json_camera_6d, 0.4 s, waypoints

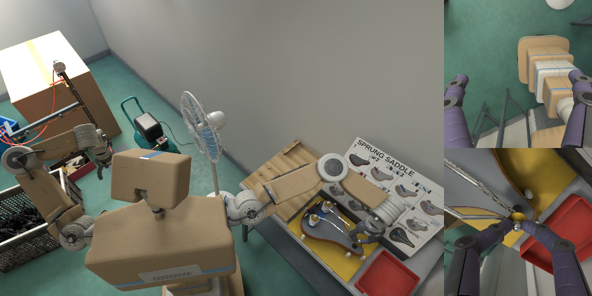R 545 364 1049, 6 64 77, 96 17 -22, 9, tips 0 -14 146, 0 12 147. L -455 118 1158, 6 63 77, 99 -14 3, 126, tips 0 75 146, 0 -74 147. Base. Camera 1203, -7 -63 -77
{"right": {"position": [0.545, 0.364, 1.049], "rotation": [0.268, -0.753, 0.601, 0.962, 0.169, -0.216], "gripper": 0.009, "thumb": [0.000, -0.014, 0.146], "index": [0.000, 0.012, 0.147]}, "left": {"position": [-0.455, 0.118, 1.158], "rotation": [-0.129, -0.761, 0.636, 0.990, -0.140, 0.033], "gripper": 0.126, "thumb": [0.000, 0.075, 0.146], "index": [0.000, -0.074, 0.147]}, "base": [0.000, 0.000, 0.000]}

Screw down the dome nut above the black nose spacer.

{"right": {"position": [0.545, 0.365, 1.049], "rotation": [0.892, -0.380, 0.243, 0.447, 0.672, -0.590], "gripper": 0.000, "thumb": [0.000, -0.009, 0.144], "index": [0.000, 0.001, 0.143]}, "left": {"position": [-0.456, 0.118, 1.158], "rotation": [-0.129, -0.760, 0.637, 0.989, -0.141, 0.032], "gripper": 0.126, "thumb": [0.000, 0.075, 0.146], "index": [0.000, -0.074, 0.147]}, "base": [0.000, 0.000, 0.000]}
